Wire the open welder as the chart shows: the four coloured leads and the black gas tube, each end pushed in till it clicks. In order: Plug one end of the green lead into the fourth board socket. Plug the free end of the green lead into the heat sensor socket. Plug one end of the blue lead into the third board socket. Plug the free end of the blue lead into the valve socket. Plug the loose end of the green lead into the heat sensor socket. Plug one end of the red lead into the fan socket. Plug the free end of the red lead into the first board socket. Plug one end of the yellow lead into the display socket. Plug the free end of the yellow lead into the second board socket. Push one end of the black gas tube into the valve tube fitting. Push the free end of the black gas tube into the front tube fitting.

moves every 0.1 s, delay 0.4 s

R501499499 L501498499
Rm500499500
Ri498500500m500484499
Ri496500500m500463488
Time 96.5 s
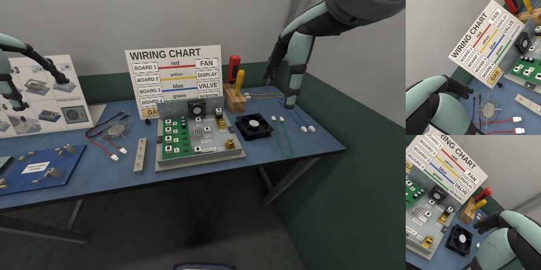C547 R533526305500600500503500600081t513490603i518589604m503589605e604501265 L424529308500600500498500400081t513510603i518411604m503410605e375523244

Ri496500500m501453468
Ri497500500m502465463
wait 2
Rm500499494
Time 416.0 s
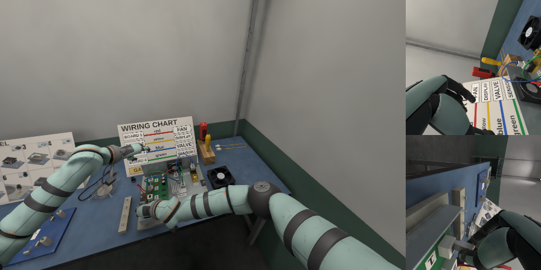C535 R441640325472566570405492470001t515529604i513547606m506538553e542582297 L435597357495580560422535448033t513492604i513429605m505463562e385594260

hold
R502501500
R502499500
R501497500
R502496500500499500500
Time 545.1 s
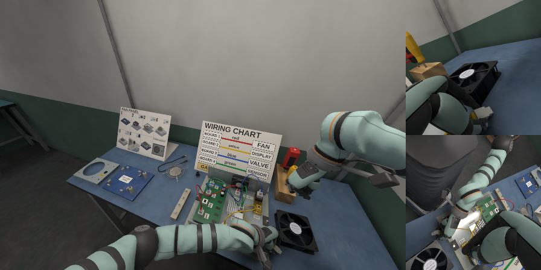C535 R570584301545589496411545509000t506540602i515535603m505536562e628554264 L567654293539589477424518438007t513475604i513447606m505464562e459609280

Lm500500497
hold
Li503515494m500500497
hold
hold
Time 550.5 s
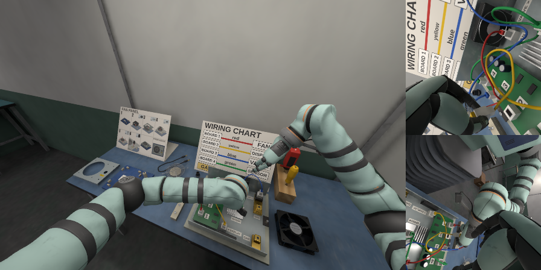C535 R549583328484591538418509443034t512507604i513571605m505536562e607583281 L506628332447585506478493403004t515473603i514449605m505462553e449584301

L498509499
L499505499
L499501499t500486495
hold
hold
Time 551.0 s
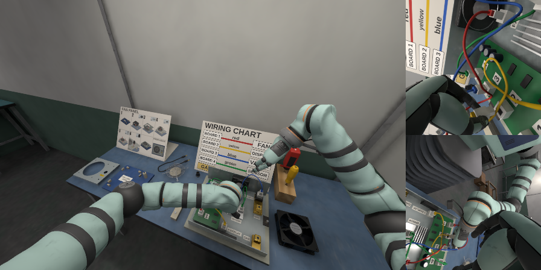C535 R549583328484591538418509443034t512507604i513571605m505536562e607583281 L504637333446584505479493402004t515473603i514449605m505462553e448587299

L500498499501501502500
L500498500502503503500
L501498500503505504500
L502498501504506506500
L502498501504507506500
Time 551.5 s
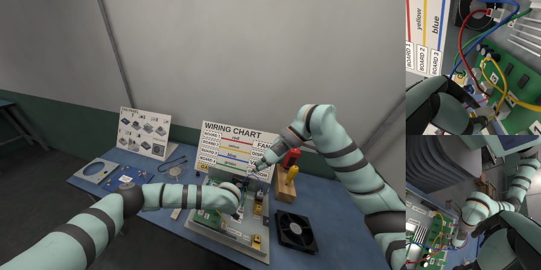C535 R549583328484591538418509443034t512507604i513571605m505536562e607583281 L504638333446584506478493403004t514472603i514449605m505462553e449587299

L501498500503507506500
L501499500503506506500
L501500501503506505500
L500501501503504504500
L500501500502502502500
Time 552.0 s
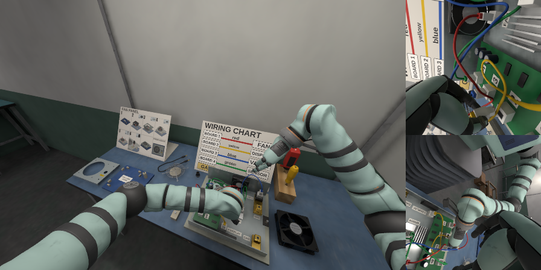C535 R549583328484591538418509443034t512507604i513571605m505536562e607583281 L505637334438577518468496405004t514472603i514449605m505462553e451586299

L499501499
L499501499
hold
hold
hold
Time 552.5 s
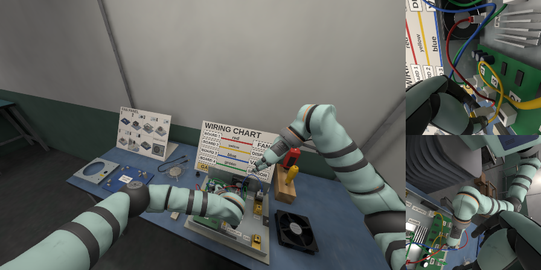C535 R549583328484591538418509443034t512507604i513571605m505536562e607583281 L505638335435572525462498407004t514472603i514449605m505462553e453586299

L499499498
hold
L499499496
L498499494
L497499494
L497499494
L497498493
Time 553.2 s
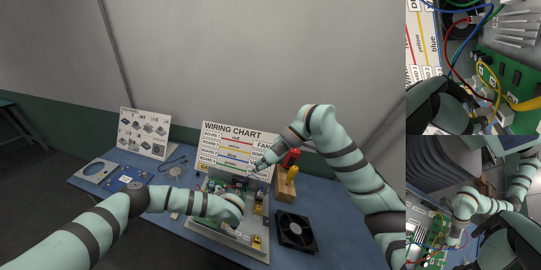C535 R549583328484591538418509443034t512507604i513571605m505536562e607583281 L505639335435572525462498408004t514472603i514449605m505462553e453587299

L497498493
L497499494
L497499495e499498501
L497498495
L498498496
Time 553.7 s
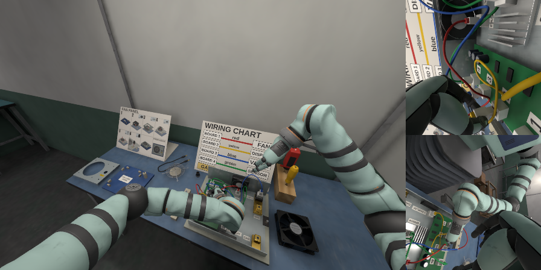C535 R549583328484591538418509443034t512507604i513571605m505536562e607583281 L504639332435572525462498408004t514472603i514449605m505462553e451588298

hold
L499498498
hold
hold
R488494505503498503500
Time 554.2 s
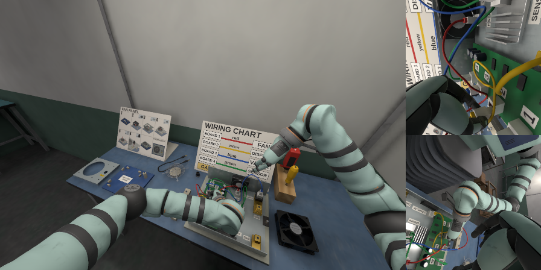C535 R549583328484591538418509443034t512507604i513571605m505536562e607583281 L504639330435572525462498407004t514472603i514449605m505462553e450588298

R477491512505496507500
R469496518506494509500
R464503523508492511500
R462513523507491511500e455524512
R463522522506491509500e453524508
R465529520505491507500e456520504
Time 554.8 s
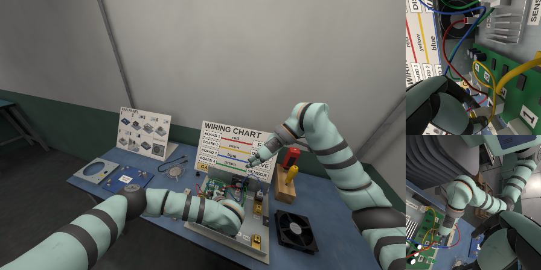C535 R541582334474587542421506439034t512507604i513571605m505536562e599586285 L503639330435572525462498407004t514472603i514449605m505462553e450588299

R468533518504491505500e459515503
R470537517503490504500e461511502
R472540516502490504500e468504503
R474541514502490503500e480496506
R477541513502491502500e486490509
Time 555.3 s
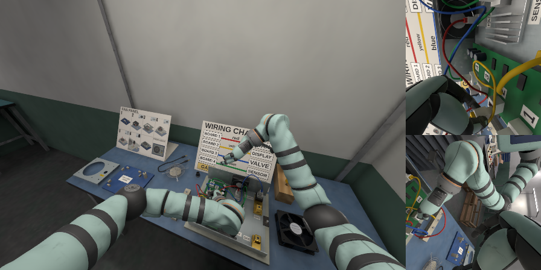C535 R521595346452577542433499426034t512507604i513571605m505536562e576596289 L504639330435572525462498407004t514472603i514449605m505462553e451588298

R483536511502493502500e487488509
R488527508502494501500e485488508
R494514504
R498504500
hold
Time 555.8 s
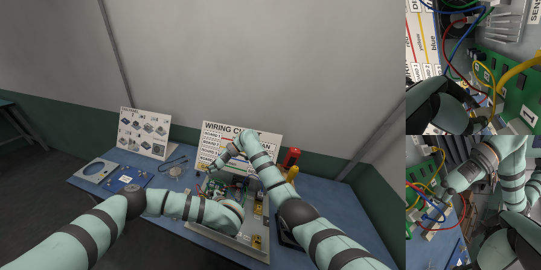C535 R507617354440573534448497414034t512507604i513571605m505536562e564594293 L504639330435572525462498407004t514472603i514449605m505462553e451588298

R501498498500500500500 Lt502486496
hold
hold
L499499500
hold
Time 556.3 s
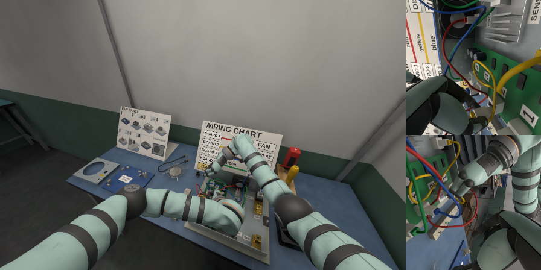C535 R506621355439572533451498413034t512507604i513571605m505536562e562592294 L504639330435572525462498407004t514473603i514449605m505462553e451588298

L500499501
L500499502
L500499503
L500499504
L500499504
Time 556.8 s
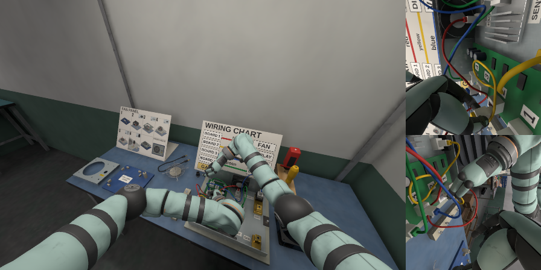C535 R506621355439572533451498413034t512507604i513571605m505536562e562592294 L504639330435572525462498407004t514473604i514449605m505462553e451588298

L500498502
L500498500
hold
hold
L500498499
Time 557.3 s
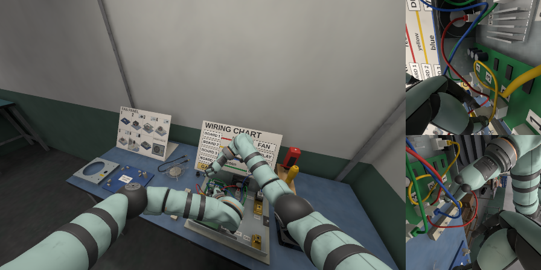C535 R506621355439572533451498413034t512507604i513571605m505536562e562592294 L504639332435572525462498407004t514473604i514450605m505462553e451587299

L501498499
hold
L500499498
hold
L500500499
L500501499
L499501499
L499502499
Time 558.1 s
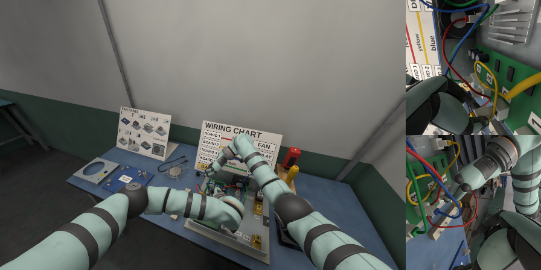C535 R506621355439572533451498413034t512507604i513571605m505536562e562592294 L504639332435572525462498407004t514473604i514450605m505462553e452587299

L499502499
hold
hold
L499502500t503482493i503518493
L499504500t504475489i504524489
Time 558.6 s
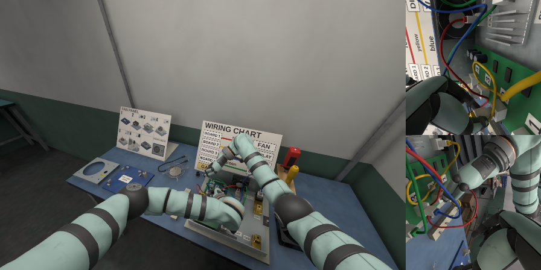C535 R506621356439572533451498413034t512507604i513571605m505536562e562592294 L505640333435572525462498407004t514473604i514450605m505462553e452588299

L499505499t504474488i502525487
L498505499t505474488
L498504500t507474488
R499499500
L497503500i505524488
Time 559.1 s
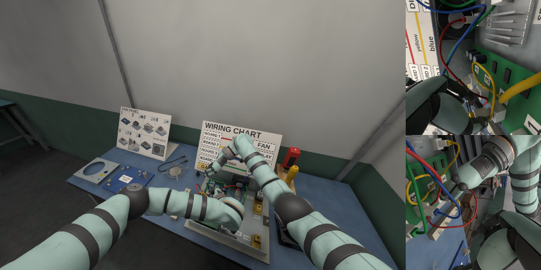C535 R506621356439572533451498413034t512507604i513571605m505536562e562592294 L505641333435572525462498407003t512472604i516450605m505462553e453588299

hold
Lt508476489i505522489
L497501500t508478491i504520491
L497498500t507480492i503518492
L498495500t505481493i503517493
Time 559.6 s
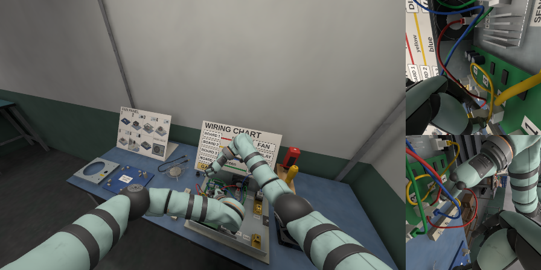C535 R506621356439572533451498413034t512507604i513571605m505536562e561592295 L505641333435572525462498407003t511472604i513450604m505462553e453588299

L498495500t504482493
L500496498t502483494
L501495499t503483494i501515494
hold
Li502514495
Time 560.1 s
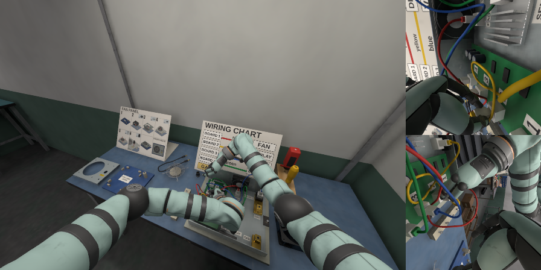C535 R506621355439572532451498413034t512507604i513571605m505536562e562592294 L505641332435572524462497407004t515473604i517450605m505462553e452588298

Lt501484494
hold
L499499499500501500500t500485495i503515494
L499498498499502500500
L499498498499503500500
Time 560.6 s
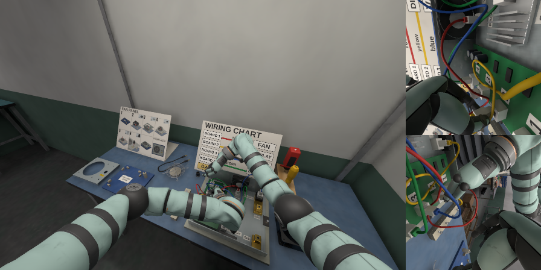C535 R506621355439572533451498413034t512507604i513571605m505536562e562592294 L505640333435572525462498407004t517472604i513449605m505462553e452588298

L499499499498505501500t499486495
L499499498497507501500
L498498498497507500500e493490505
L498497499497507500500
L499498499497507500500
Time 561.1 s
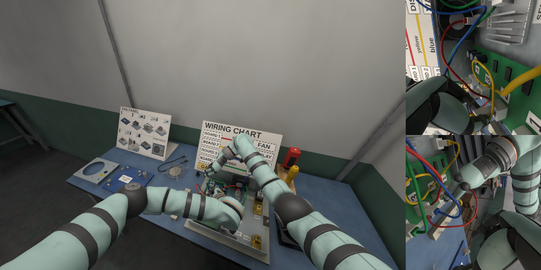C535 R506621355439572533451498413034t512507604i513571605m505536562e562592294 L504640332436572526459496409004t517472604i514449605m505462553e451587299

L499499498497506501500
L499498498497505501500
L499498499498504500500
hold
L500499499500501500500t499486495i502516494
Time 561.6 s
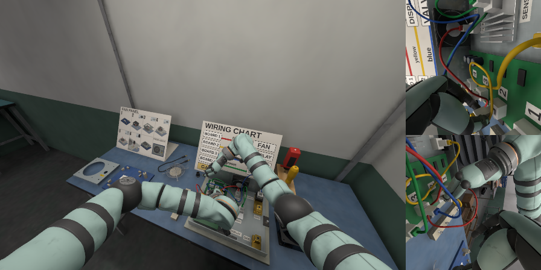C535 R506621356439572533451498413034t512507604i513571605m505536562e562592294 L504640332439573530447491416004t516472604i514449605m505462553e447583301

hold
hold
L500498499500496500500
L500498499500493500500
L500499499500495500500
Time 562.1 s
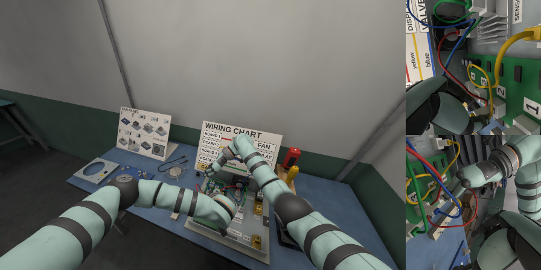C535 R506621356439572533451498413034t512507604i513571605m505536562e562592294 L504640332440574532442488419004t516472604i514449605m505462553e446582302

hold
L499499499
L499500499
L499501499
L500501499
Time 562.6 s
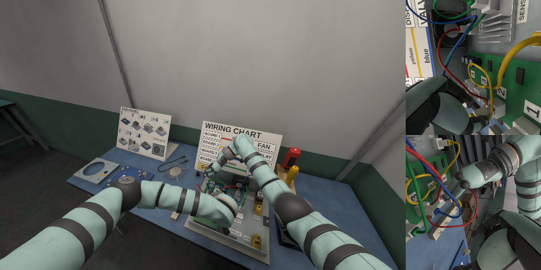C535 R506621356439572533451498413034t512507604i513571605m505536562e562592294 L504640332438574527448488415004t515472604i514449605m505462553e447583301

L500502499
L499502499
hold
hold
L499501500
